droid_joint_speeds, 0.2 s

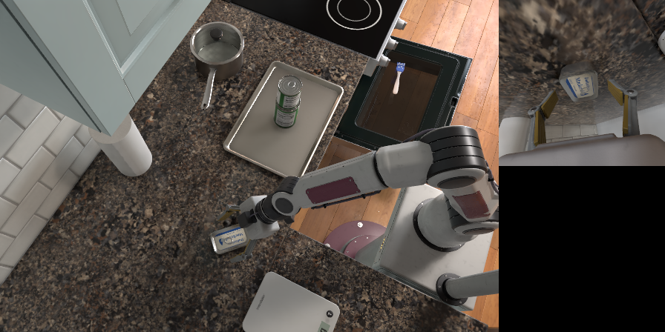R joints -28 29 106 40 16 -54, 565 339 32, 40 41 -82, -71 70 0, 112. Camera 419 516 1083, 17 -35 -92, -89 -45 1

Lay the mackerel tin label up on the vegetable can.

[0.00, 0.00, 0.01, 0.02, -0.01, -0.02, 0.22]
